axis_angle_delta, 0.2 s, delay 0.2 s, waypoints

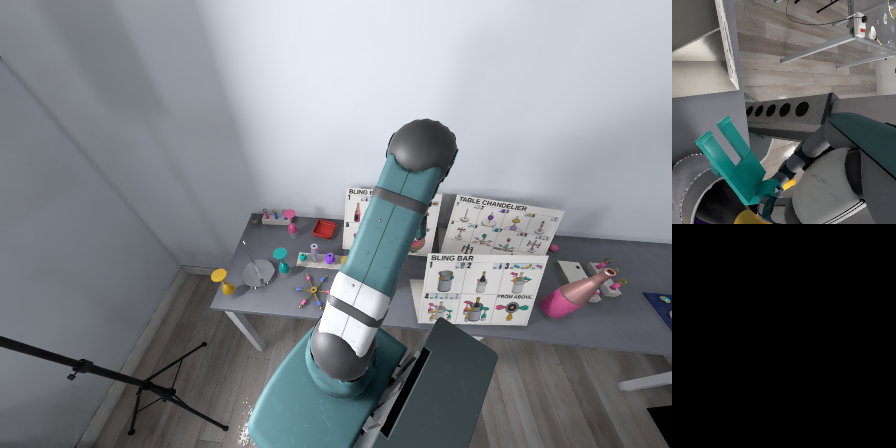R 143 -425 340, 51 17 -84, -78 50 -38, 5, tips 17 32 124, 17 59 125, 7 45 62. Base. Head -52 49. Camera -12 112 993, 41 -52 -75, -78 -62 0

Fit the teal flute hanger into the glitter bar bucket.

position: 0.5 1.0 -5.0; rotation: 0.37 0.57 -0.74 19.7; gripper: 0.0; thumb: 0.1 1.8 -0.6; index: 0.2 -1.8 -0.7; middle: 0.0 -0.1 0.1
base: 0.0 0.0 0.0
head: 0.5 -0.3
